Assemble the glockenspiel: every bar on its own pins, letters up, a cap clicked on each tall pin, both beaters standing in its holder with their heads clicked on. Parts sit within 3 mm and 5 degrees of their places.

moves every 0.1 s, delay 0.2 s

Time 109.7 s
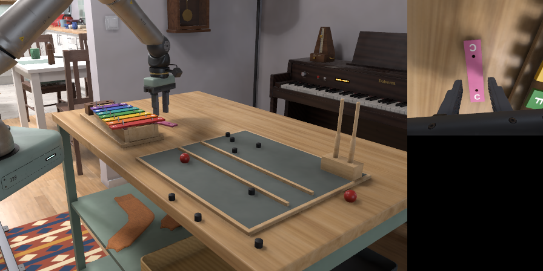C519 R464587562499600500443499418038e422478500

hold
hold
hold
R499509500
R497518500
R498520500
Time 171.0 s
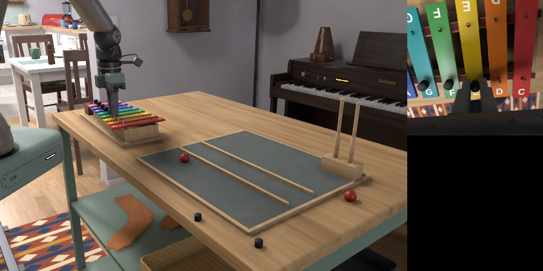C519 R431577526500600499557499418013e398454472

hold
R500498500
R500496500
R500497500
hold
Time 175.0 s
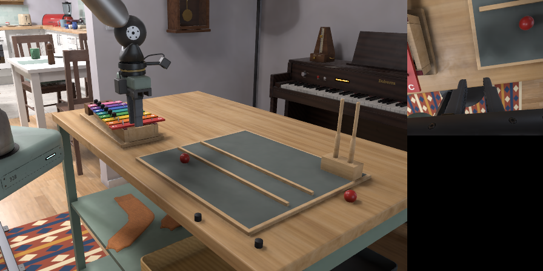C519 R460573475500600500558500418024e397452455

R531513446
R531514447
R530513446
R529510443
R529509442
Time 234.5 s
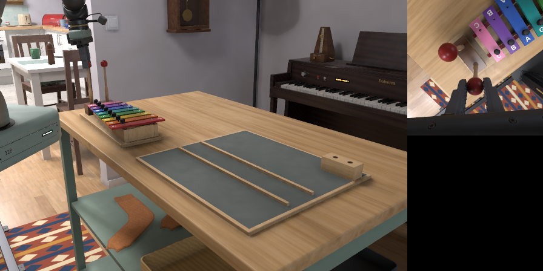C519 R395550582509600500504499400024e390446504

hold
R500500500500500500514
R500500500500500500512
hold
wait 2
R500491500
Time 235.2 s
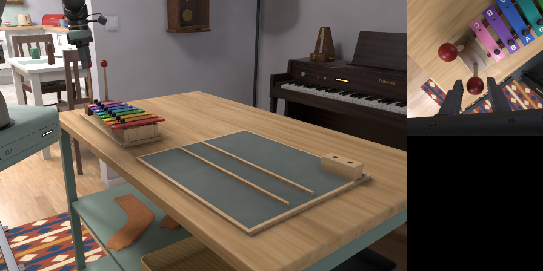C519 R395550582509600500504499400036e390446504

R500479500
R496473487
R491474469500500500534
R488479451
R488485442
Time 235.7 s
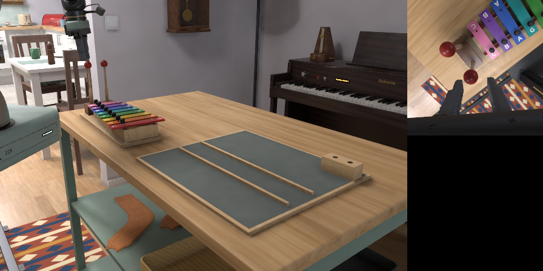C519 R394540576509600500504500400036e386441495

R489490447
R491494459
R495497477
R498499492
hold
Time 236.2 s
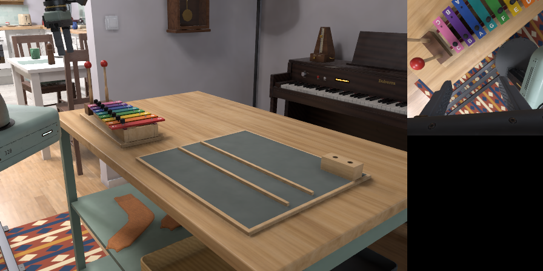C519 R389534552509600500504500400070e373432473

R500501500
R500500500500500501466
R502501507
R504503517500500501500
R507506530500500502500
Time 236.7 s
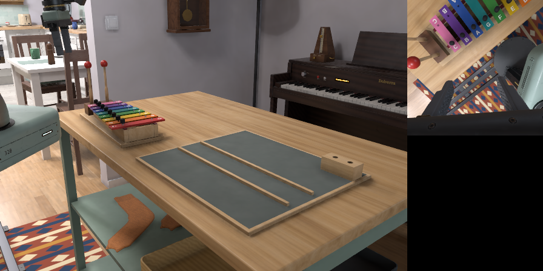C519 R389535552508600500504500400037e374432474

R511507540500500504500
R513508545500500505500
R511508545500500505500
R508507539
R507506529500500502500
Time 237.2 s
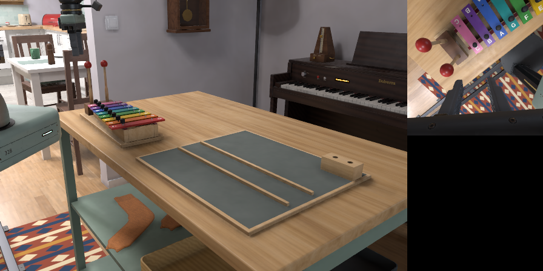C519 R394538574501600499504499400036e388440493

R504503515
hold
R500500500
hold
R500501500
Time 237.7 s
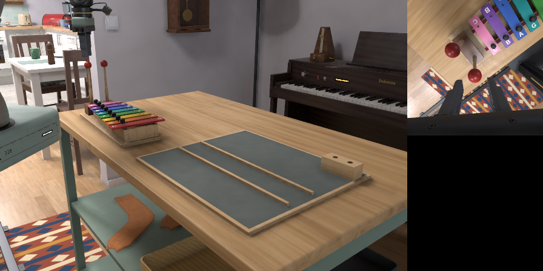C519 R396540582499600499504499400036e392444500

R499506500
R500513501501500500500
R501518501
R500519500
R500515499
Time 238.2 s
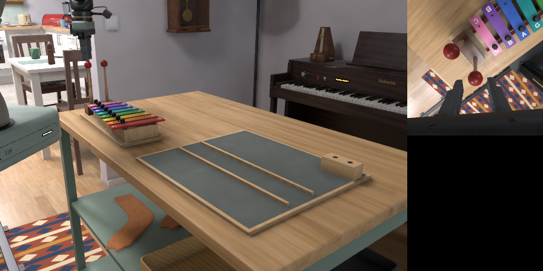C519 R396545582499600500504500400036e393446502

R501509499500500500464
R501504500
hold
hold
hold
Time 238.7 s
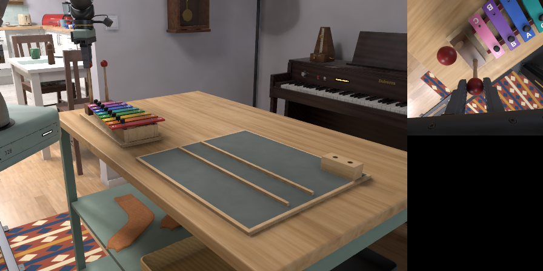C519 R396550582499600500504500400024e393447503

hold
R499500500501500501500
R499500500502500503500
R500500500502500504500
R500500500501500503500
R500500500500500502500
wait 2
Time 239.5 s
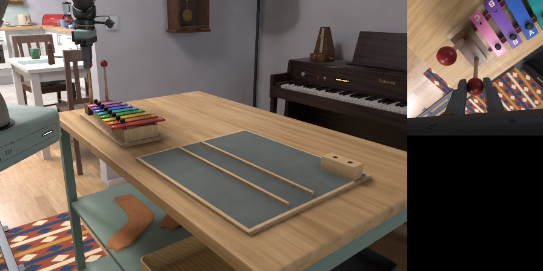C519 R396550582494600502504502400024e395447502

hold
R500500500500500500514
R500500500500500500512
hold
hold
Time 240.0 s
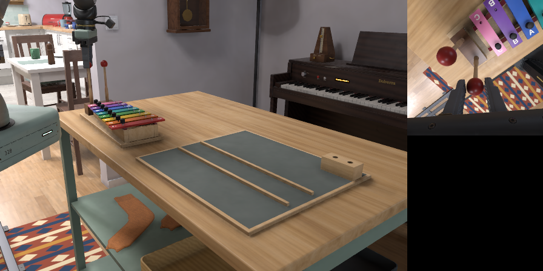C519 R396550582494600502504502400036e395447502

R500498500
R500488500
R499478496
R495475480
R491477462500500500534
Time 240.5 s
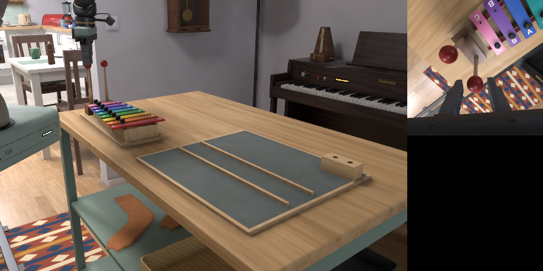C519 R396544581494600502504502400036e394445499

R488482447
R486487441
R488491450
R490494464
R495498482499500501500
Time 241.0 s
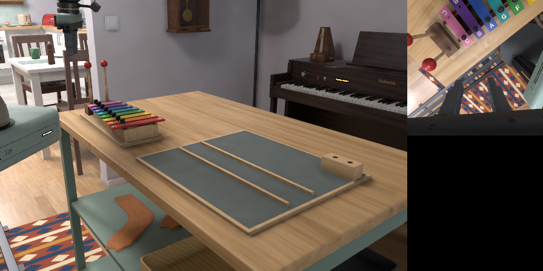C519 R390535555494600503504503400057e379433475

R499499494
hold
R500500500
hold
hold
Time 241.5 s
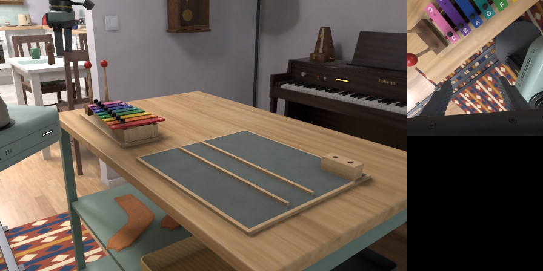C519 R389534550493600502504502400070e375432472

hold
hold
hold
hold
hold
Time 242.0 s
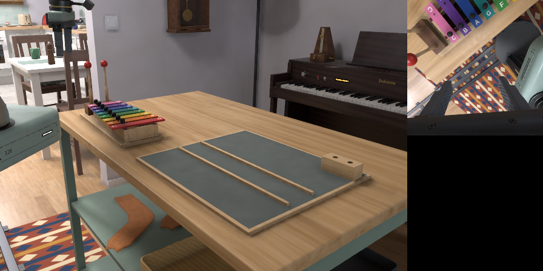C519 R389535550493600502504502400070e375432472

hold
hold
hold
hold
hold
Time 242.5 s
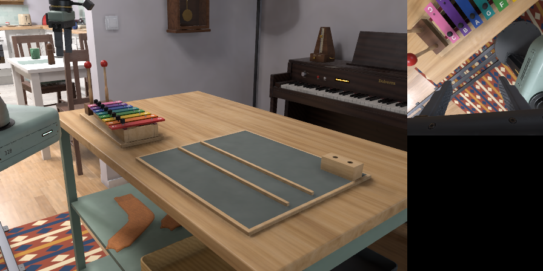C519 R389535550493600502504502400070e375432472

done
